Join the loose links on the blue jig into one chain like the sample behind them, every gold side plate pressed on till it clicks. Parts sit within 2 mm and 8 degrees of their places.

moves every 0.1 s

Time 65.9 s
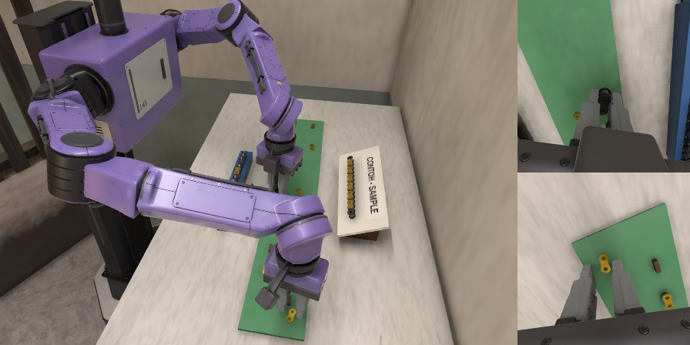C538 R512651342500600500408500540022e431583360 L508646418501600500414501551014e485572496

L462477511501487500500e496465515
L455487513501484501500
L453494514501483501500
L455499514500483501500
L460501513500484501500
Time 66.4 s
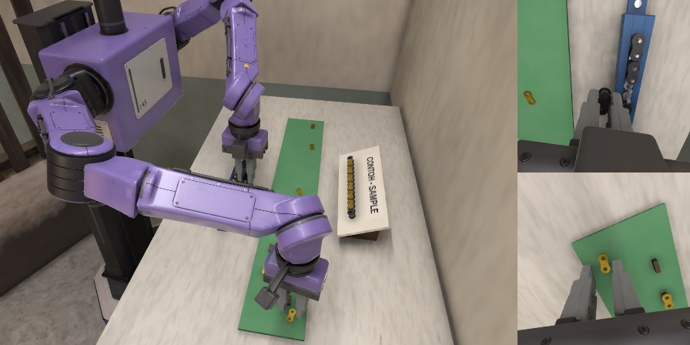C538 R512651342500600500408500540022e431583360 L488641424501600500404501528014e481556501

L470503510500488501500
L481505506501493501500
L491506503
hold
L500502500500499500500
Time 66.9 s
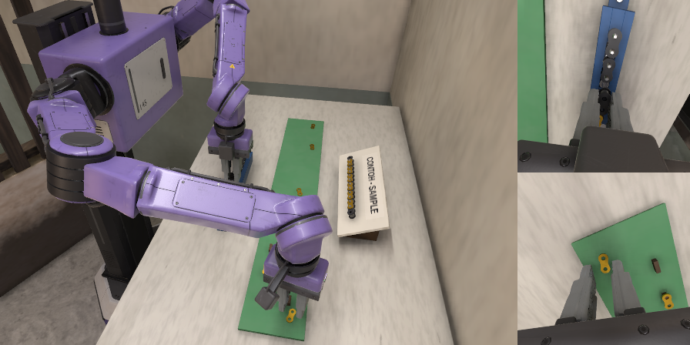C538 R512651342500600500408500540022e431583360 L482643426500600501402500520014e478552502

L500500500
hold
hold
R499507500 L500502500
R499513500 L500505500
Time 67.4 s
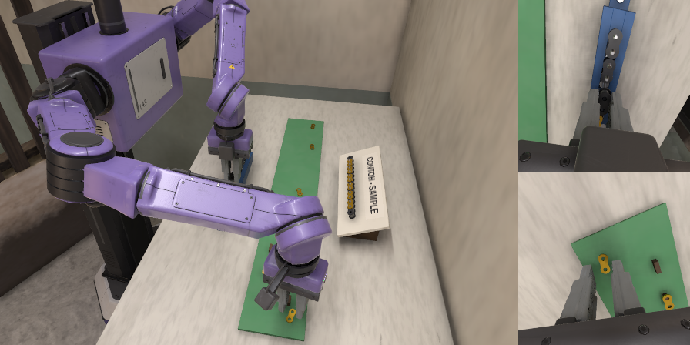C538 R512651342500600500409500540022e431583360 L482644426500600501402500519014e478552501

R499516500 L500510500500499500500
R500513500 L500513500
R500509500 L500513500
R500505500 L499510500
hold
